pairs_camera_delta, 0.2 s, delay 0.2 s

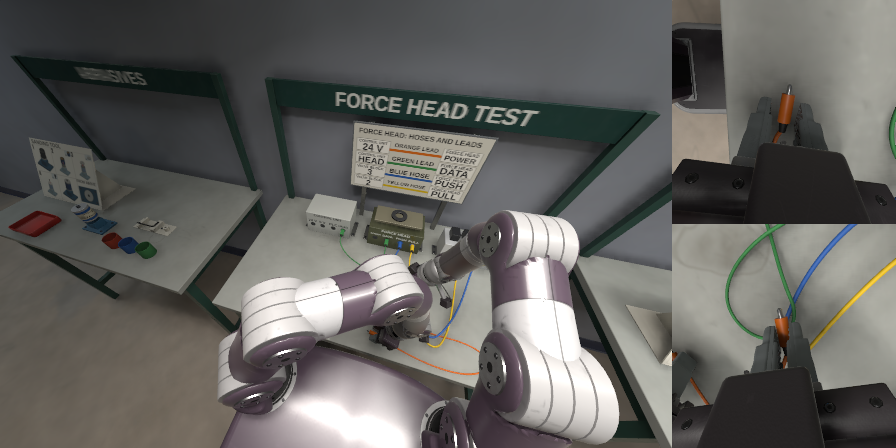R 238 207 770, -24 44 87, 74 -49 46, 12. L 130 358 727, -30 54 79, 42 -66 62, 26. Base. Camera 1643, 0 -68 -73

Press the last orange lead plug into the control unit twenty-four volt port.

R: position x=+0 y=-1 z=+0 grip=-12 | L: position x=+0 y=-1 z=+0 rotation rx=+0.0 ry=-0.1 rz=+0.1 grip=-26 | base forward=+0 left=+0 turn_left=+0.0
